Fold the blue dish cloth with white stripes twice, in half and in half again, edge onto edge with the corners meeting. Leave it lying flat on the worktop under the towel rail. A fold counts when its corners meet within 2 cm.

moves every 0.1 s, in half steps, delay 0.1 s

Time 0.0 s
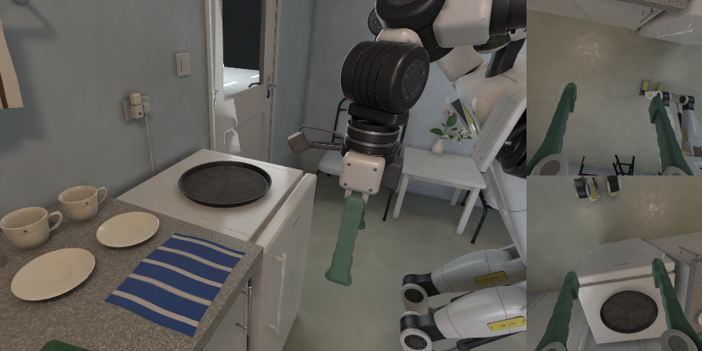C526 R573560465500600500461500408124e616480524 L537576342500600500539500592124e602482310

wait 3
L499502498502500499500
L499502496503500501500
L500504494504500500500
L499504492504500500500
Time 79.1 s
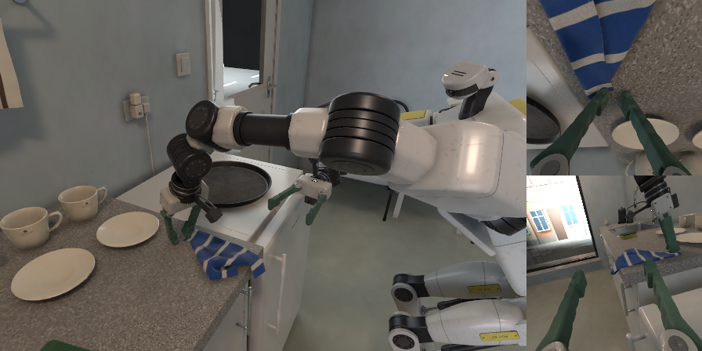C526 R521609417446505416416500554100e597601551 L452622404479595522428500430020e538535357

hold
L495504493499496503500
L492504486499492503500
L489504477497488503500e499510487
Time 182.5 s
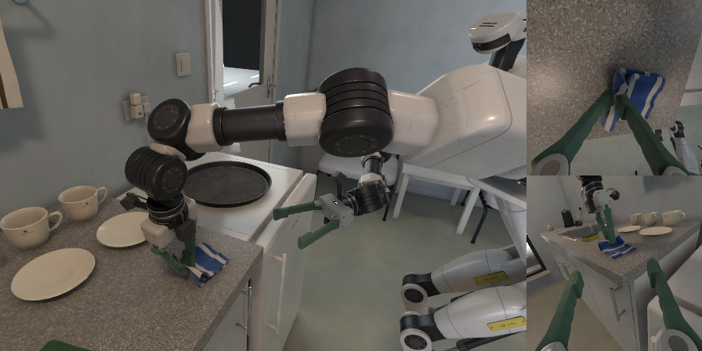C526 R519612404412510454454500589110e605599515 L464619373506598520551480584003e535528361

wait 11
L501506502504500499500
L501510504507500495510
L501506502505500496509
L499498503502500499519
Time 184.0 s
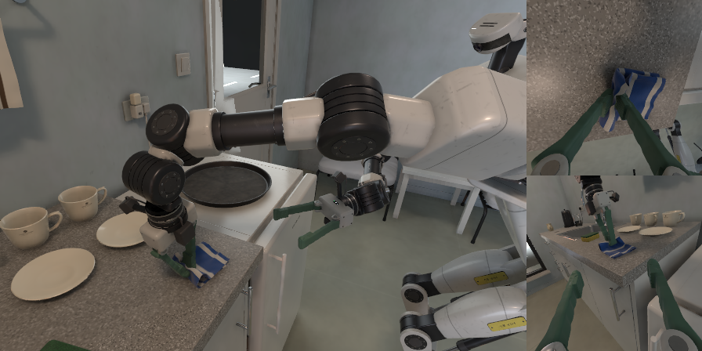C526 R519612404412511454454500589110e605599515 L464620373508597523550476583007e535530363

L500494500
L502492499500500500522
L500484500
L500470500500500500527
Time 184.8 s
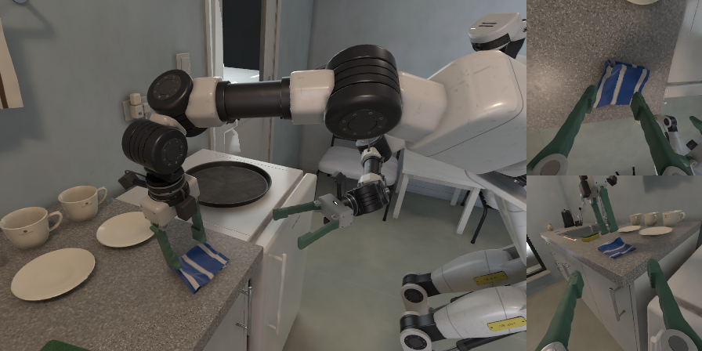C526 R519612404412510454454500589110e605599515 L468602373506598520550480584060e539516358

L549444500494500500500e537434453
L541466501496500500500e532452462
L524484501
hold
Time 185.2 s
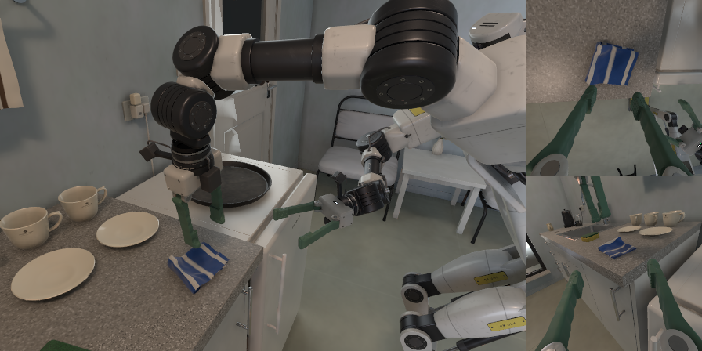C526 R519612404412510454454500589110e605599515 L477593373505599516551484585060e546505349

R498500501
hold
L496502501500502500460
L472508505498500505500
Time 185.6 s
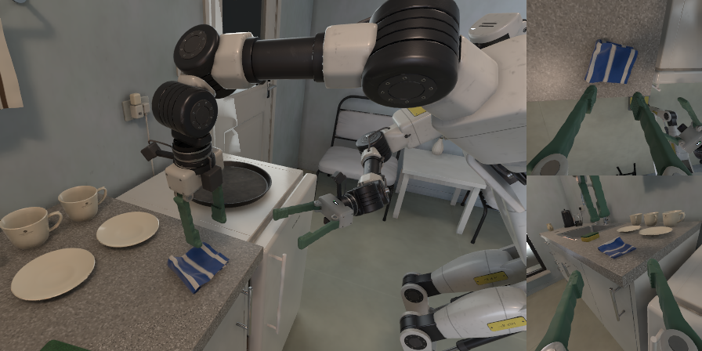C526 R519612404412510454454500589110e605599515 L476593374506599516551483584060e546505350

L443518508494498511460
L421544512491498514460
L413568513490500517460
L439572509490500517465
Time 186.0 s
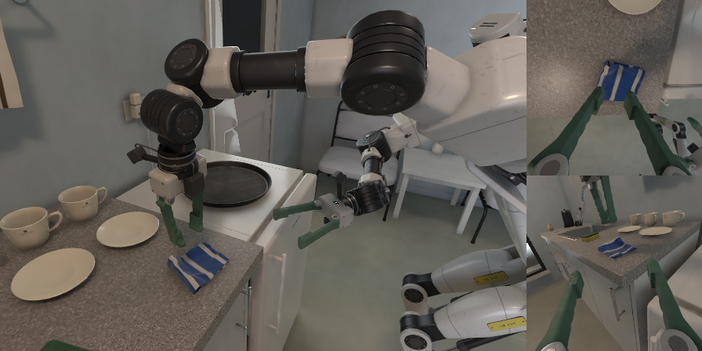C526 R519612404412511454454500589110e605599515 L461602376496599510552493585021e539514361

L471564503493498516500
L490552496
L494546491500500504500
L493544492
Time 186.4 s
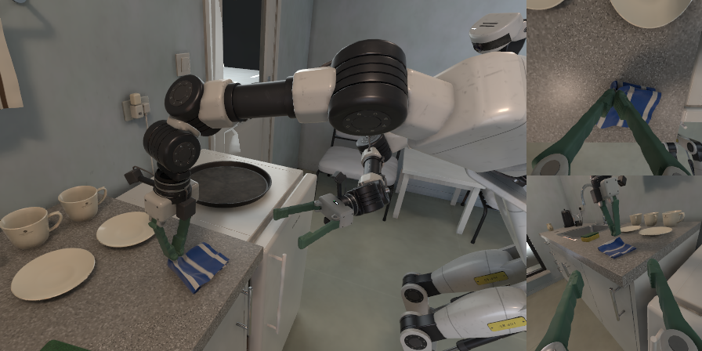C526 R519612404412510454454500589110e605599515 L457615375490599507551499586000e538520359

L493542492
L494536491
L497526493
L499516496
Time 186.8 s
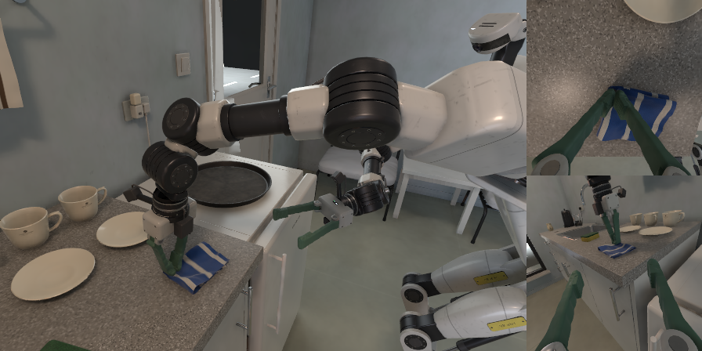C526 R519612404412511454454500589110e605599515 L456623374490599507551499586000e537525358

L500508500
hold
hold
L500508500
L500508500
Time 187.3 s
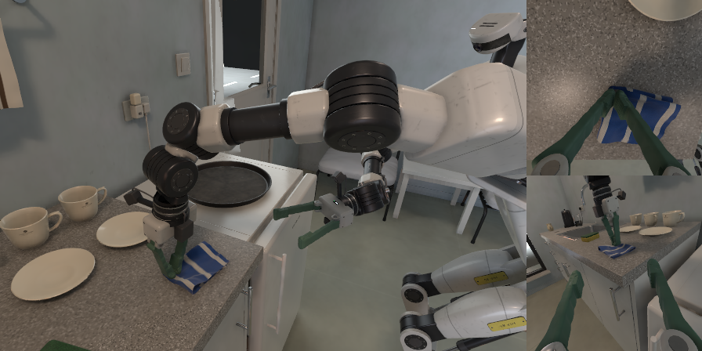C526 R519612404412510454454500589110e605599515 L456623374489599507551500586000e537525358

L500504500
L500496500
L500478500
L502454499500500500540
L517424500499500498540
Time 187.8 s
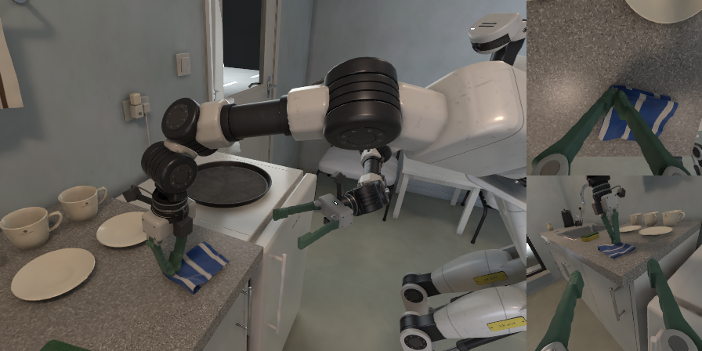C526 R519612404412511454454500589110e605599515 L456618373489599507551500586000e537522358

L535402501496500495540
L559404498495500493540
L578420497495500493540
L576444496497500493540
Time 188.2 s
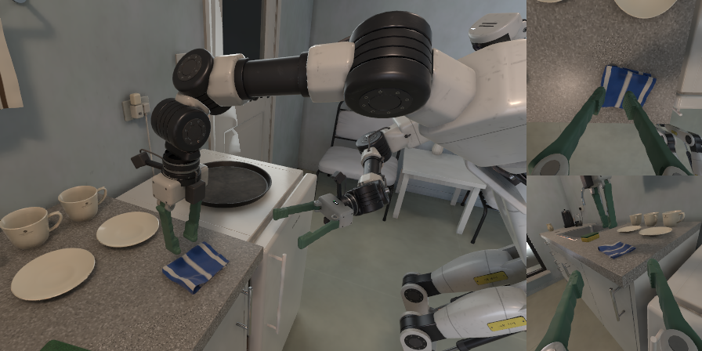C526 R519612404412510454454500589110e605599515 L468598374492600504551500586046e545507351

L559466496498500494535
L532486498
hold
hold
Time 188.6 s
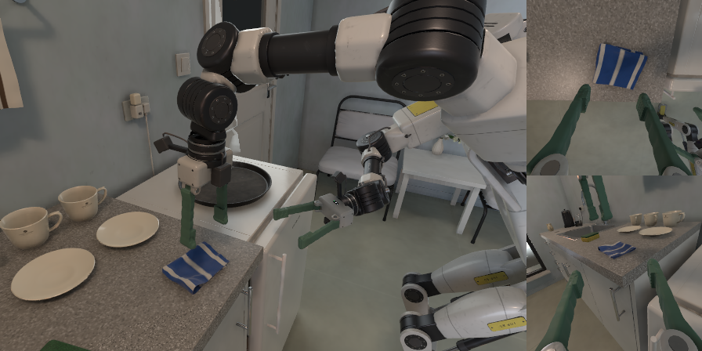C526 R519612404412510454454500589110e605599515 L476594373494600503551500586081e549502346

L500500500
L502500499499500498500
hold
R500500500 L492508490499500498460
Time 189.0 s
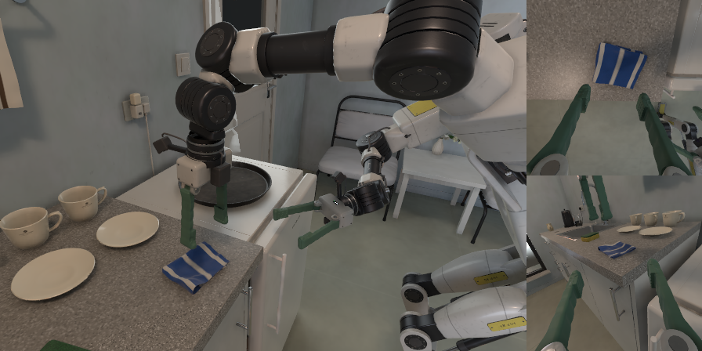C526 R519612404412510454454500589110e605599515 L475594373495600503551500586081e548502347

L478522472499500498460
L470548462499500498460
L467578459499500498460
L474586467499500498460
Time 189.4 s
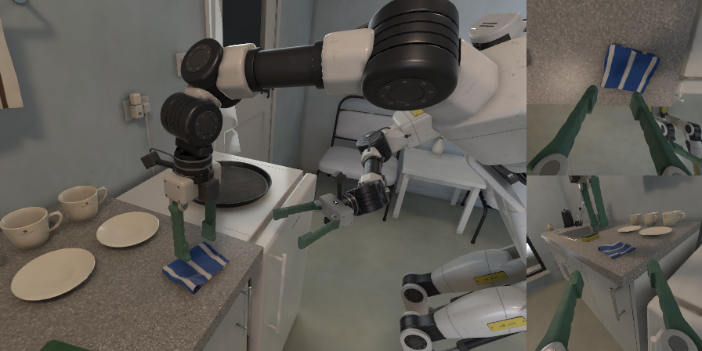C526 R519612404412511454454500589110e605599515 L470604366497600502551499586043e544510350

L487572484497500499460
L496556495498500501471
L500546500
L499540498
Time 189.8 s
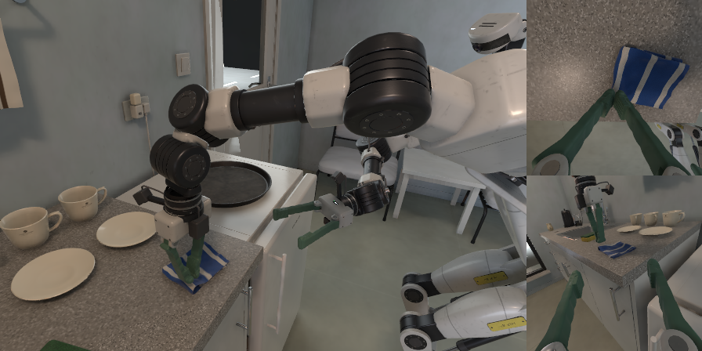C526 R519612404412510454454500589110e605599515 L468618364498600501551500586000e541517350

L499534496
L499526498
L500516500
L500508500
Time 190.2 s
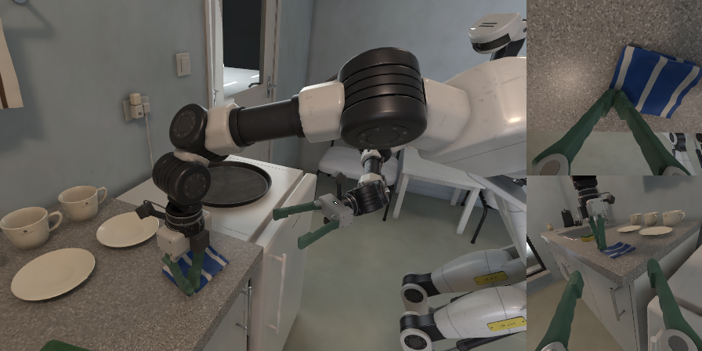C526 R519612404412510454454500589110e605599515 L468623363498600502551500586000e540520349

L500510500
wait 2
L499502498
L499494498
L500478500
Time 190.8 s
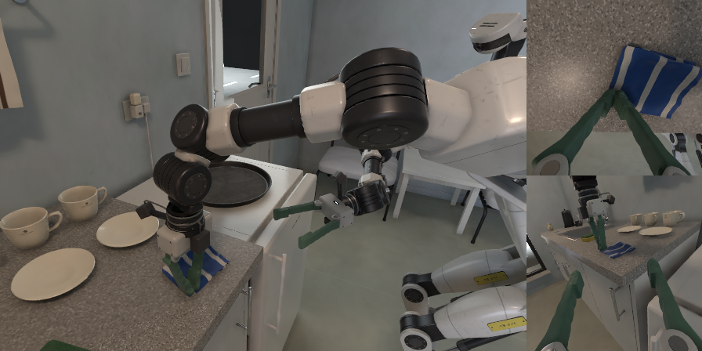C526 R519612404412510454454500589110e605599515 L468623363498600502551500586000e540520349

L503456501500500500540
L512422504501500504540
L527398504505500507540
L550396508505500507540
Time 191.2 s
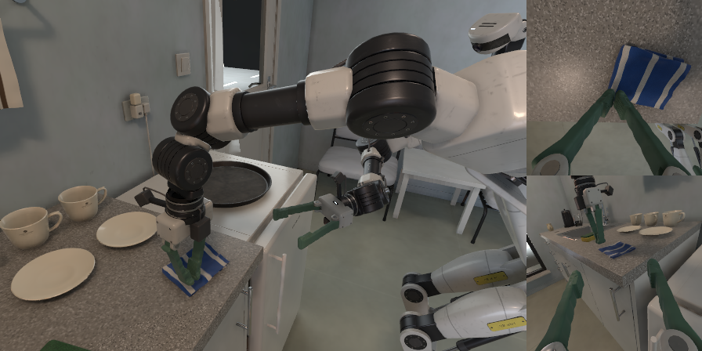C526 R519612404412510454454500589110e605599515 L470610364495600503551500586011e546510344

L566410510505500507540
L560434511504500505540
L547458509503500501540e537474464
L526482505502500499530e520482486
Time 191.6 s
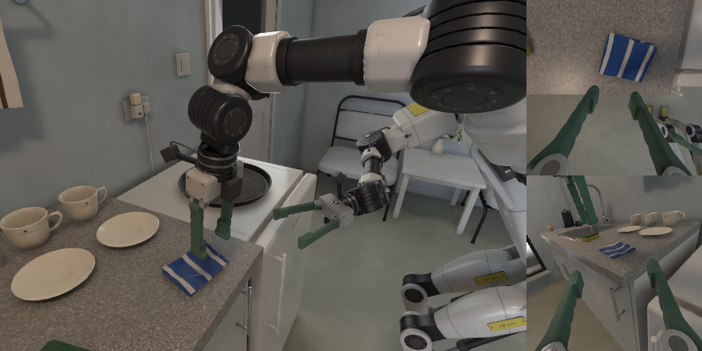C526 R519612404412510454454500589110e605599515 L482592366489599506552500586067e557501331

hold
L502502499
hold
hold
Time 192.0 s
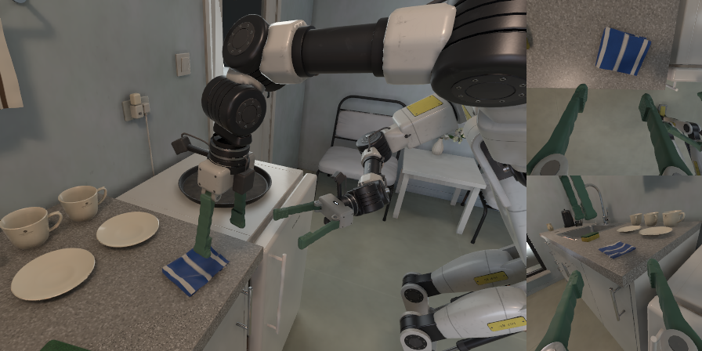C526 R519612404412511454454500589110e605599515 L484591366490599506552500586090e558500330

hold
hold
hold
hold
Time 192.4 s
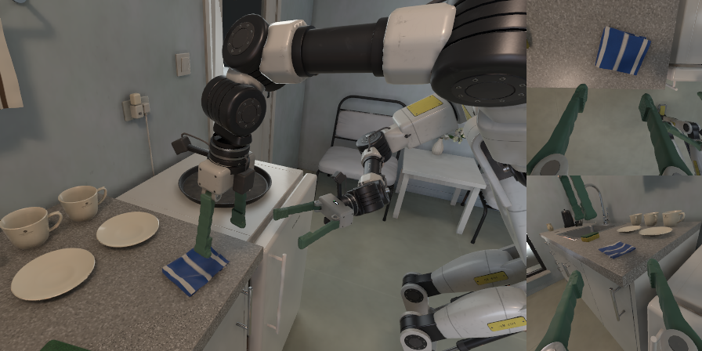C526 R519612404412510454454500589110e605599515 L485591366490599507552500586090e558500330

hold
hold
hold
hold
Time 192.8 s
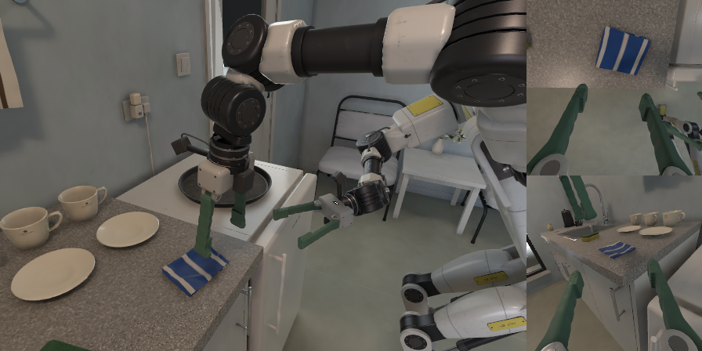C526 R519612404412510454454500589110e605599515 L485591366490599507552500586090e558500330

done
